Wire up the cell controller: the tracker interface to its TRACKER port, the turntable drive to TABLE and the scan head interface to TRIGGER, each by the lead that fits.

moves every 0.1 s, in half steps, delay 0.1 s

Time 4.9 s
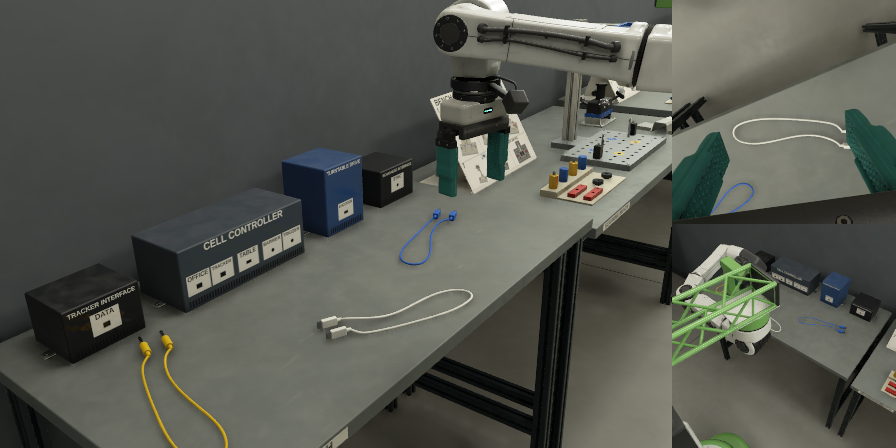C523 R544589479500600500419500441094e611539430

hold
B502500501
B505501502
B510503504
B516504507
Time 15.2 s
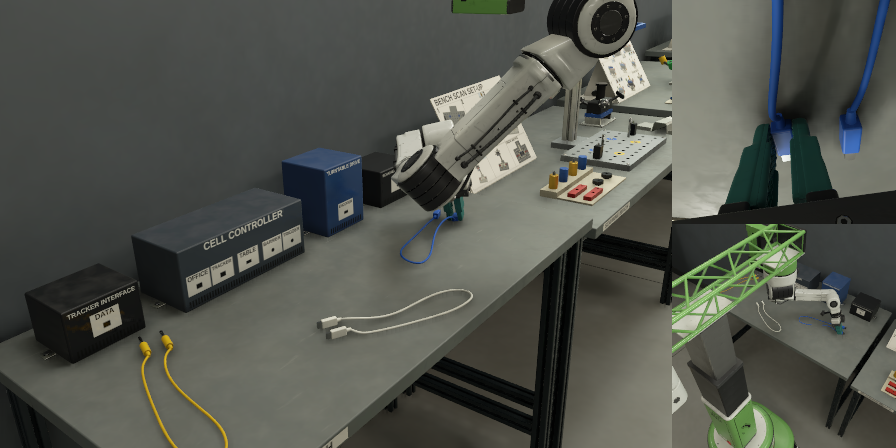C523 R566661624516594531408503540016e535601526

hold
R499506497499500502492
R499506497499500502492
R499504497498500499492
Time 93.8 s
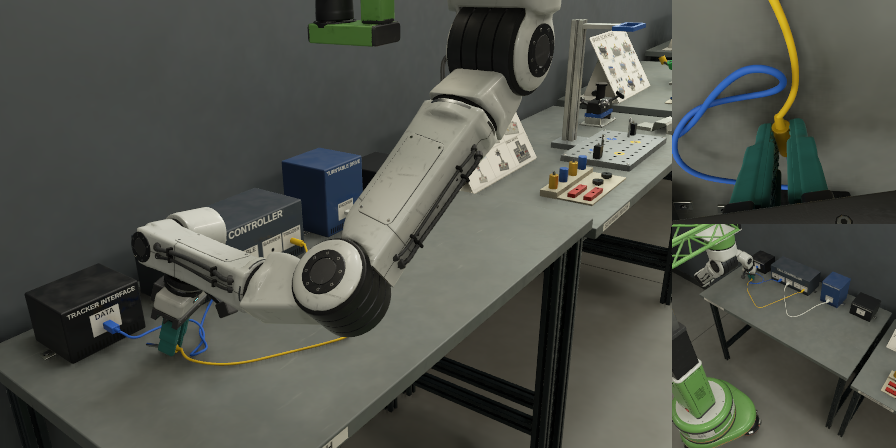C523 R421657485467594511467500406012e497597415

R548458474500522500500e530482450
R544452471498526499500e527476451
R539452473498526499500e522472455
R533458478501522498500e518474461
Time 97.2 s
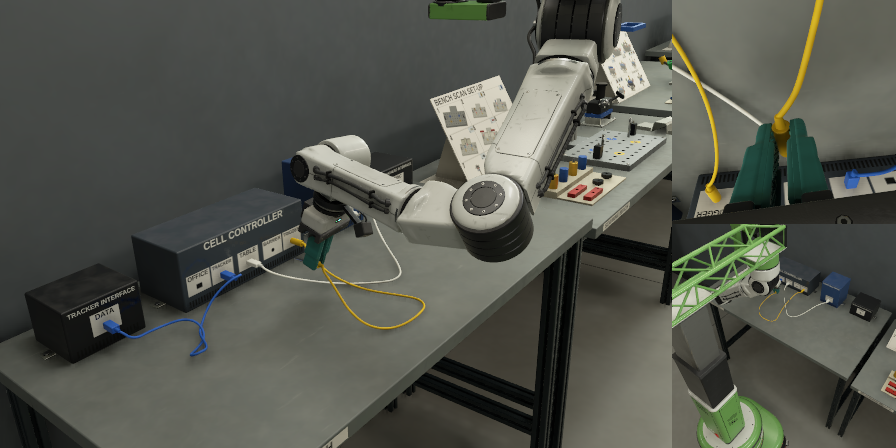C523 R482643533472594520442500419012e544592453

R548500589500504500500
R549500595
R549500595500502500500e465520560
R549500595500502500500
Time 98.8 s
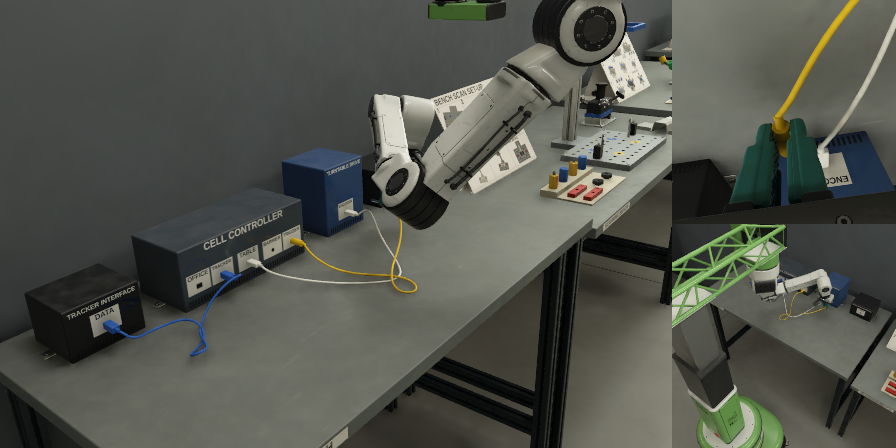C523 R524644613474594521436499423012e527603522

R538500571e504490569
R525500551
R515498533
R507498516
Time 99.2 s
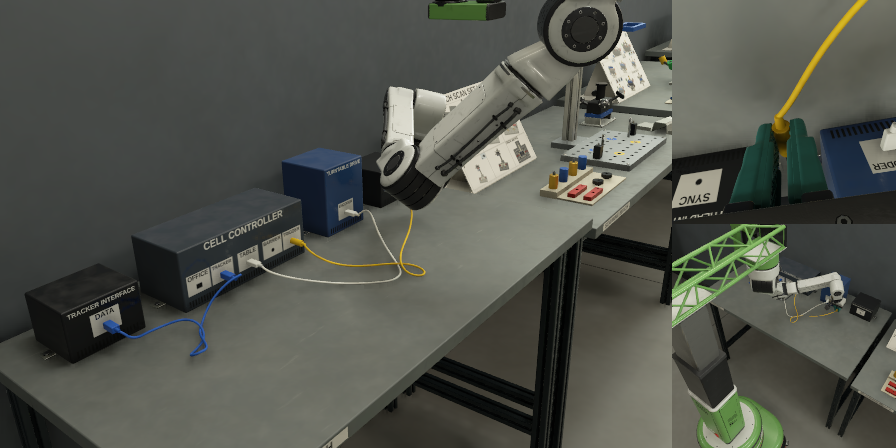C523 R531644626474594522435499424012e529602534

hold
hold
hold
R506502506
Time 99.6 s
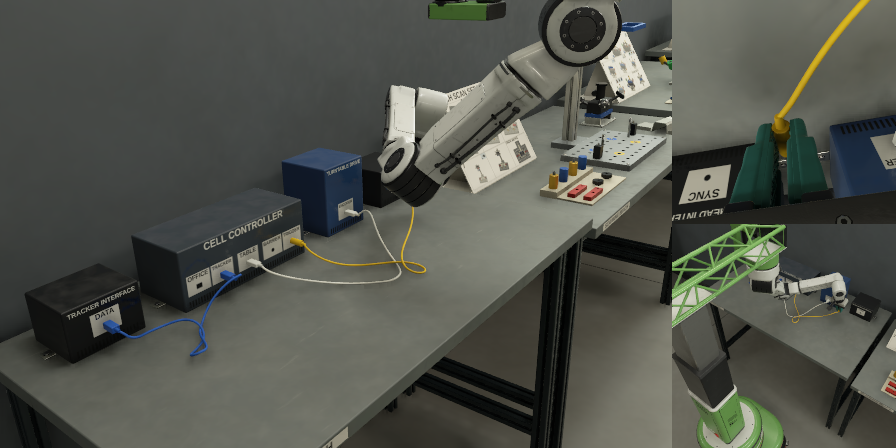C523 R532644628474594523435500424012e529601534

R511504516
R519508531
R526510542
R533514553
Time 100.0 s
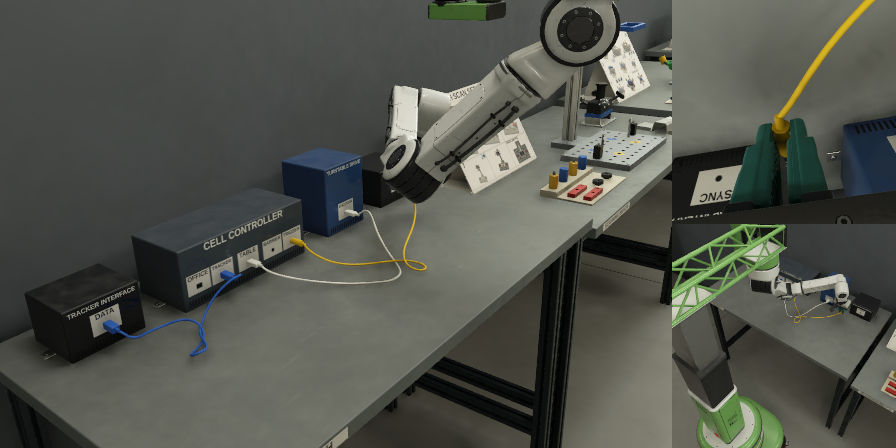C523 R536646634474594522435499424012e531601540

R536514560e518486558
R536514560e518482558
R532514558501500498500
R523514550
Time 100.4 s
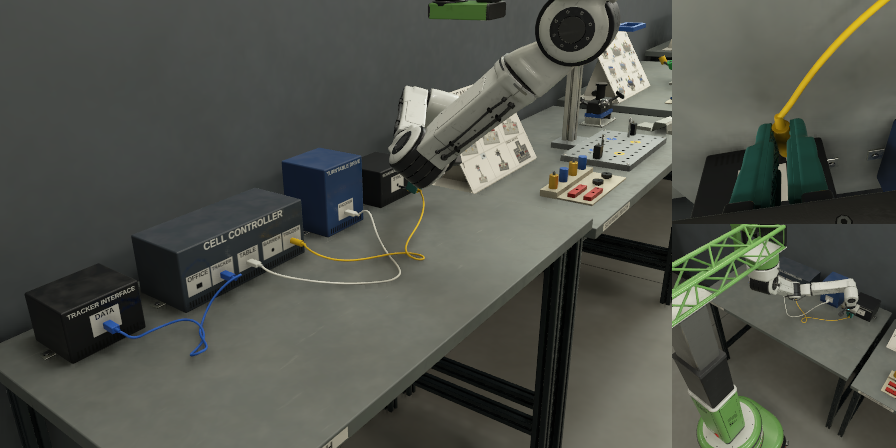C523 R543649646474594522435500424012e535598553

R511510542
R501506529
R493504519
R491502511
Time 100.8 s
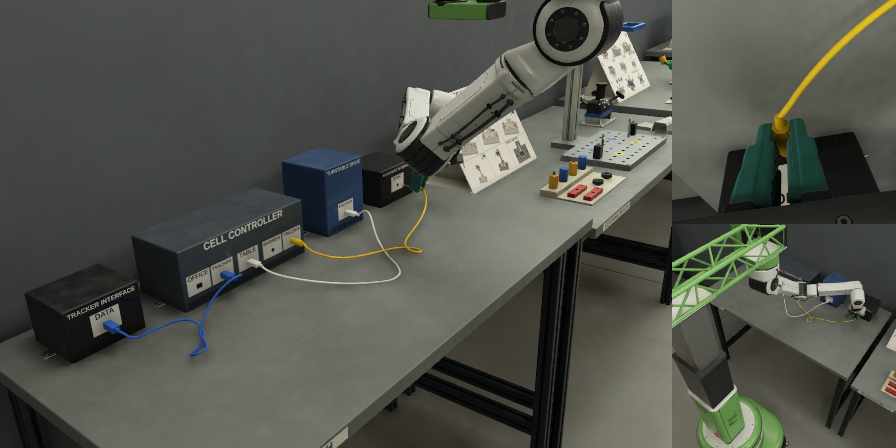C523 R544651653474594522435500424012e538595559

R494500506
hold
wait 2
R499500502
R496500502
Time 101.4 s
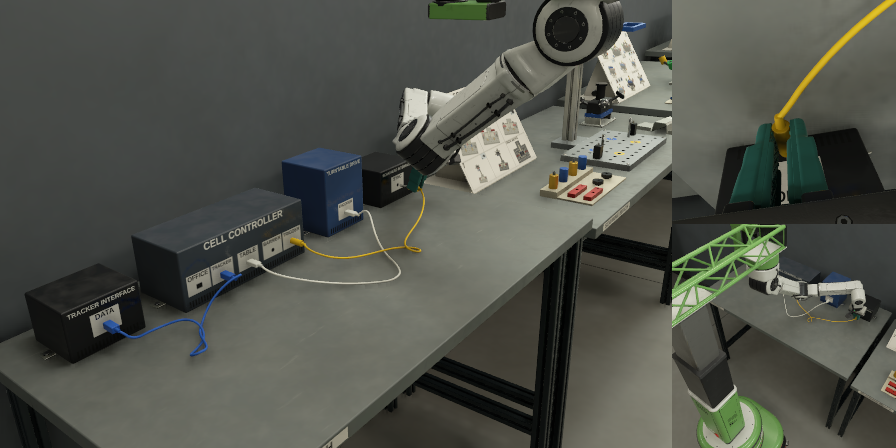C523 R543651654474594522435500424012e538595560

R495498504
R494498506
R492500509
R489500510
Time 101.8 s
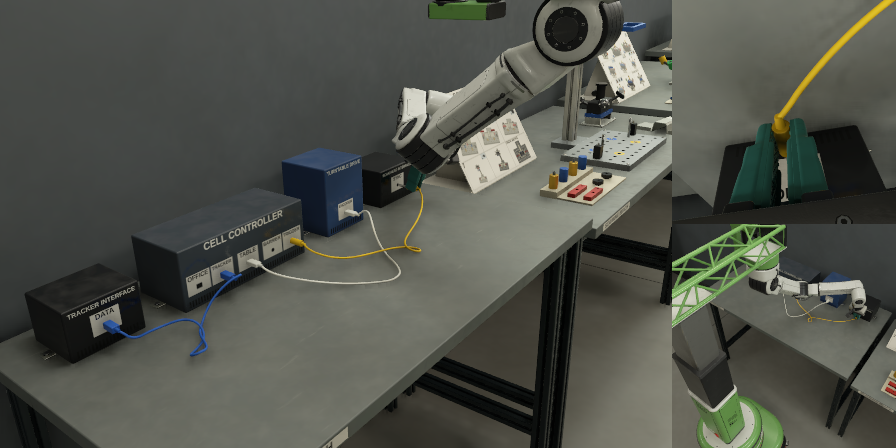C523 R542651655474594522435500424012e538594561

R485500512
R484498514
R482498514
R479498518
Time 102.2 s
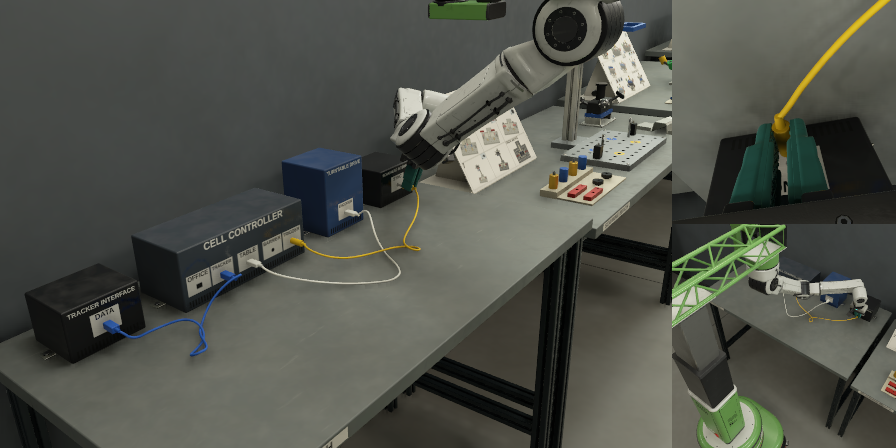C523 R539651658475594522435500424012e538592563

R479498518
R476500520
R477500518
R484500514
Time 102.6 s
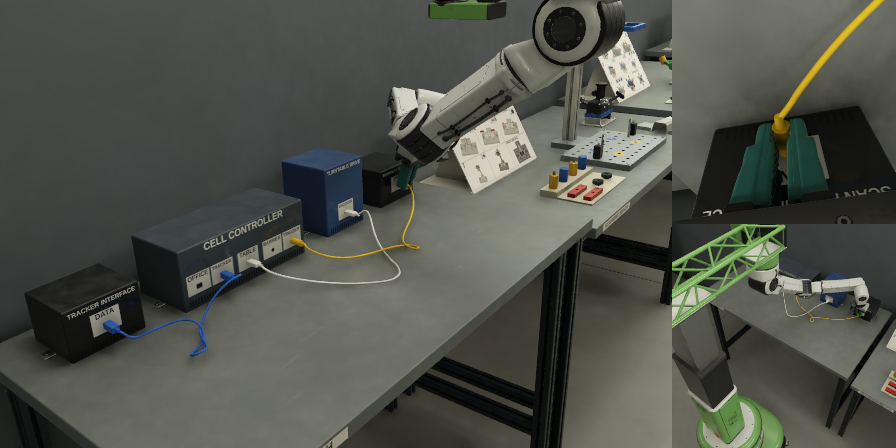C523 R536651660475595521435500424012e539590566

hold
R485498512
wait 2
R488498511
R489498510
R490498508
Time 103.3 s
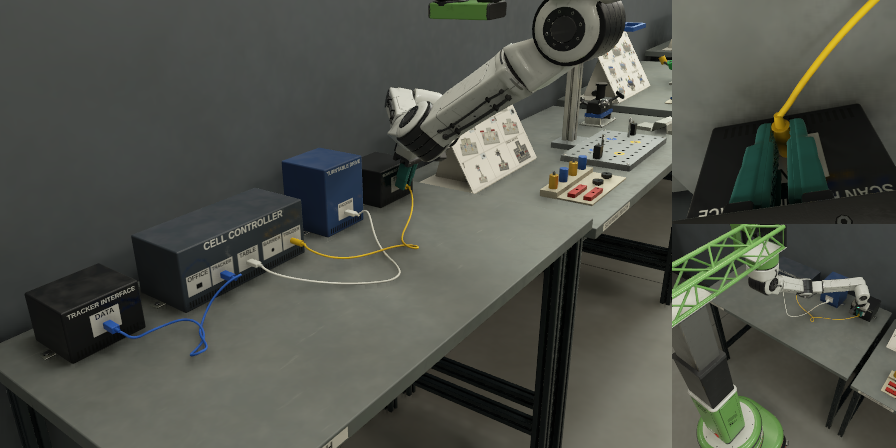C523 R536652660476595520435500424012e539590566

R494498506
R496498502
R499498502
R500498500
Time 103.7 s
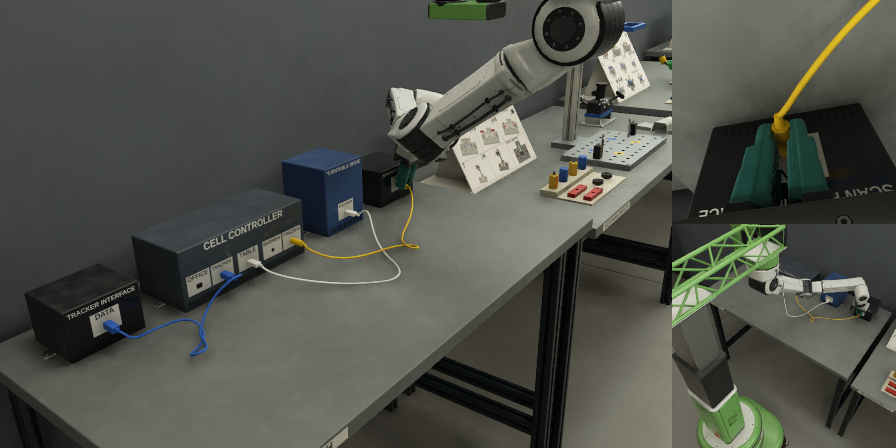C523 R536652660475594522435500424012e539591565

hold
hold
R501498498502500501515
hold
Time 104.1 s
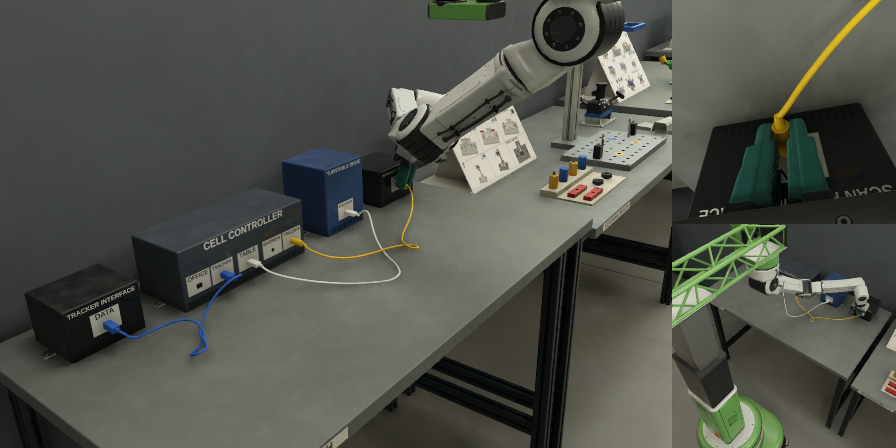C523 R536652660474594522435500424012e538591565

hold
hold
hold
R500500500
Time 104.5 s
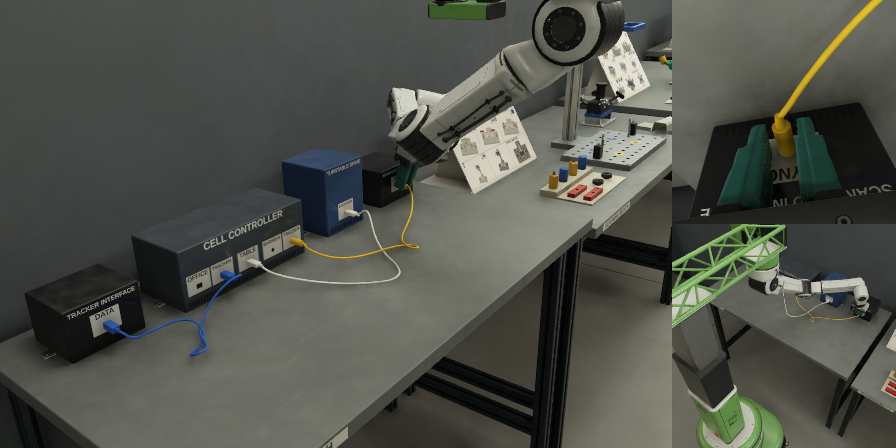C523 R536651660474594523435500424027e538591564

hold
hold
R502492497
R506486494e491494499
R512478489
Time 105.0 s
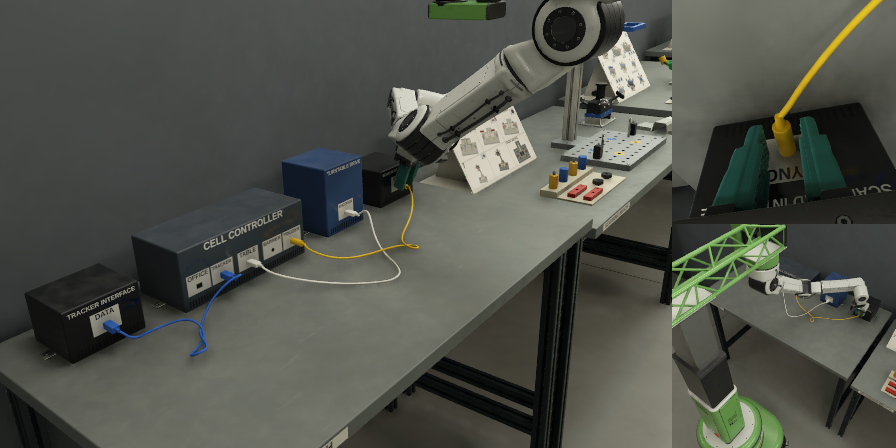C523 R536650660474594523435500424027e538591564

R521468482500500500528
R535460470
R546458460497500501540
R555454454497500501540
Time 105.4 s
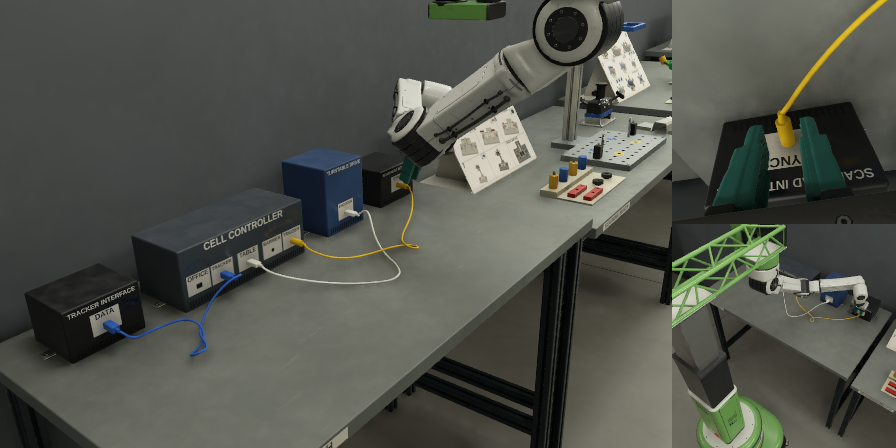C523 R542643655474594523435500424033e536592560

R559450452500500500540
R559444452500500500540e491502487
R556440452498500499539
R549442460
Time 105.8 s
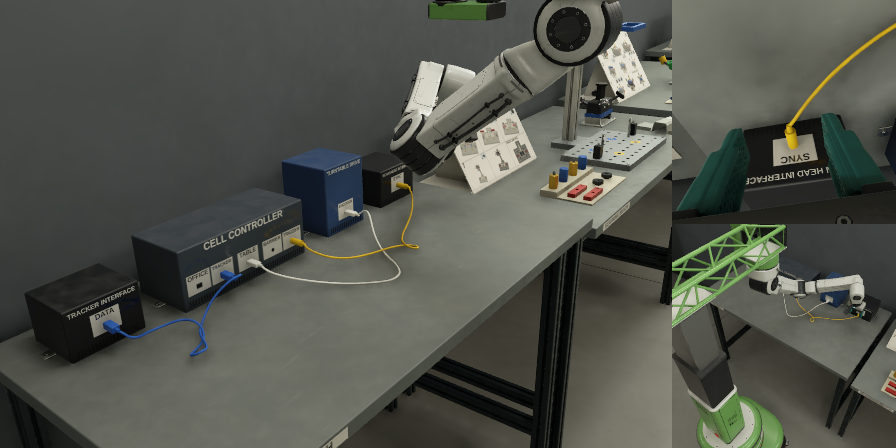C523 R554632645474594523435500424069e534594557

R540448466
R529462476e495488508
R520476484e490484508
R507488493
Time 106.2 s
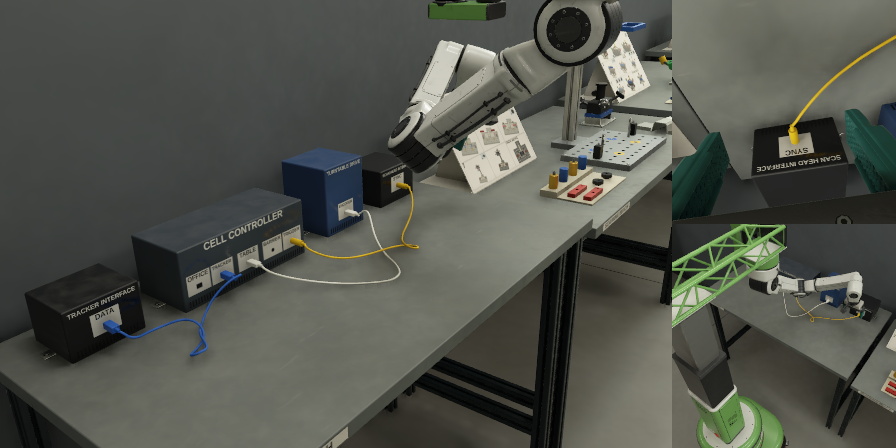C523 R562622638474594523435500424094e533592558

R502496497
hold
hold
hold
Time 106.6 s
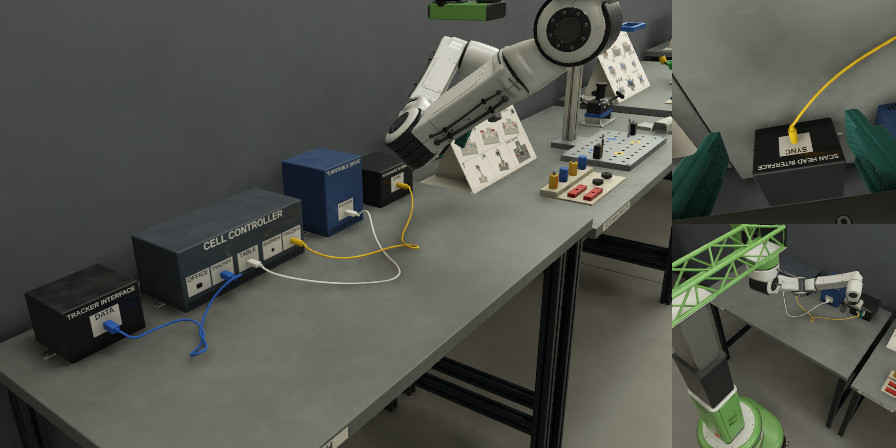C523 R562621637474594522435500424094e533591558

hold
hold
hold
hold
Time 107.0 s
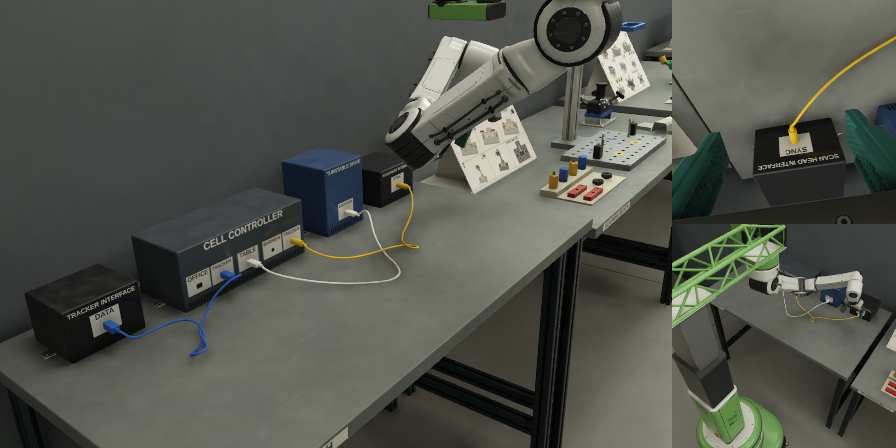C523 R562621637474594522435500424094e533591558

hold
hold
hold
hold
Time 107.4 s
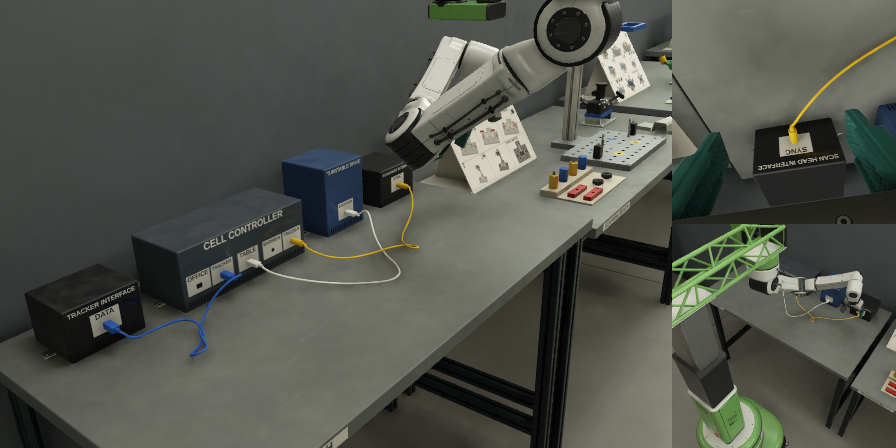C523 R562621637474594522435500424094e533591558

done
